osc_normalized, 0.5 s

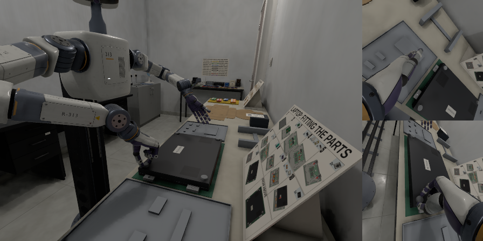R 383 -191 36, -1 1 -100, 49 87 0, 8, tips 14 30 124, 16 63 126, 6 44 70, -10 41 63, -21 41 57. L 465 256 110, 30 -81 -50, -54 -58 61, 30, tips 56 -104 74, 27 -143 97, 4 -154 102, -18 -145 97, -40 -123 85. Base. Camera 688 -690 380, -31 90 -30, 94 33 3

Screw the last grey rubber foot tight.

[0.000, 0.000, 0.000, 0.000, 0.000, 0.000, 0.81, -0.091, 0.008, -0.001, 0.084, -0.007, 0.000, 0.000, 0.000, 0.000, 0.000, 0.000, 0.000, 0.000, 0.000, 0.000, 0.000, 0.000, 0.000, 0.000, 0.000, 0.000, 0.39, 0.000, 0.000, 0.000, 0.000, 0.000, 0.000, 0.000, 0.000, 0.000, 0.000, 0.000, 0.000, 0.000, 0.000, 0.000, 0.000, 0.000, 0.000]
